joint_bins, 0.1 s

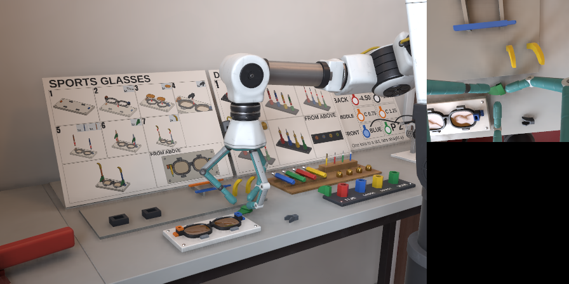R joints 55 19 -76 95 -124 94 20, 409 51 -2, 0 -1 -100, -63 -78 1, 31, tips 0 -22 167, 19 11 167, -20 11 168. Torso joints 411. Camera -278 584 369, 81 -54 -24, -55 -83 0

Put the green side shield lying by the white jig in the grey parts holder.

128 128 128 128 128 128 128 46 128 128 128 128 128 128 128 128 128 128
